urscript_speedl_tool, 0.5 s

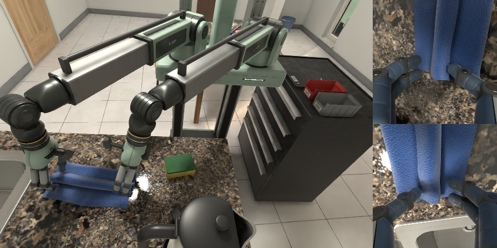R -335 557 332, -1 100 -2, -9 -2 -100, 40, tips 0 -29 145, 12 28 147, -12 28 146. L -135 551 316, -26 91 -32, 5 34 94, 39, tips 0 29 145, 12 -27 146, -12 -27 147. Camera 1503, 5 69 72, 100 -8 0

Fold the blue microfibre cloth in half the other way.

speedl(in_tool([0.000, 0.023, -0.068, -0.05, -0.02, -0.36]), a=5) # right
rq_move(177) # right
set_thumb([0.000, 0.000, 0.000]) # right
set_index([0.000, 0.000, 0.000]) # right
set_middle([0.000, 0.000, 0.000]) # right
speedl(in_tool([-0.034, -0.019, -0.108, -0.12, -0.08, 0.00]), a=5) # left
rq_move(180) # left
set_thumb([0.000, 0.000, 0.000]) # left
set_index([0.000, 0.003, 0.000]) # left
set_middle([0.000, 0.000, 0.000]) # left
